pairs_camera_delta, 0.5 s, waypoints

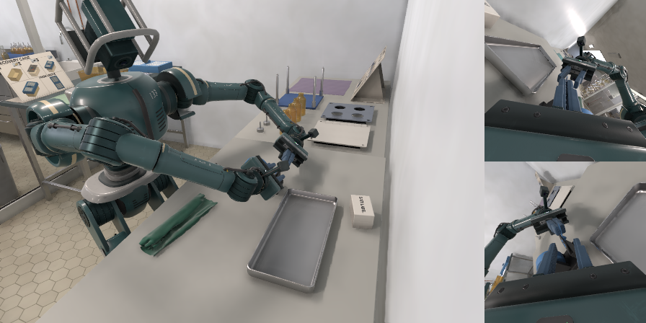R 98 31 904, 48 -12 87, 59 78 -22, 32. L 133 4 949, -29 44 -85, -76 -65 -8, 2. Base. Camera 1440, -5 -88 -48

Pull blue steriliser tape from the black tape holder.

R: position x=+9 y=-4 z=-2 rotation rx=+6.1 ry=-0.1 rz=-4.0 grip=-7 | L: position x=+0 y=+0 z=+0 grip=+2
